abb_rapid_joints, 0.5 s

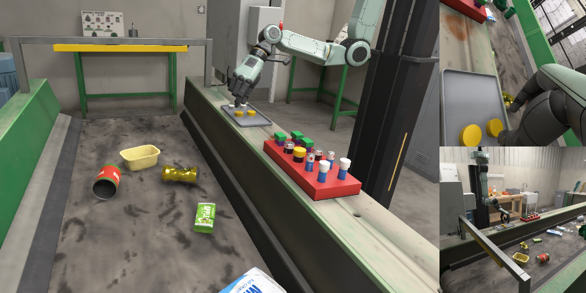R joints 10 0 105 25 -71 -60, 570 1 260, 20 -16 -97, 71 71 3, 21, tips 19 28 149, 20 84 150, 8 53 89, -14 49 79. Torso joints 827. Base. Camera 997 1055 590, -29 -86 -41, -95 30 5
MoveAbsJ [9.7,-0.3,104.8,24.7,-71.2,-60.3], vmax, fine, tool0;
g_MoveTo 20.9;
Set_thumb [19.5,28.3,148.9];
Set_index [19.7,83.8,149.9];
Set_middle [8.1,52.9,89.5];
Set_ring [-13.8,48.7,79.4];
Set_torso [826.8];
Set_base [0.0,0.0,0.0];

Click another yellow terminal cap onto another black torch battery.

MoveAbsJ [10.3,-0.7,102.5,25.4,-68.8,-62.8], vmax, fine, tool0;
g_MoveTo 20.7;
Set_thumb [19.6,28.3,148.9];
Set_index [19.8,84.0,149.9];
Set_middle [8.1,52.8,89.5];
Set_ring [-13.8,48.8,79.0];
Set_base [-0.2,0.0,0.0];
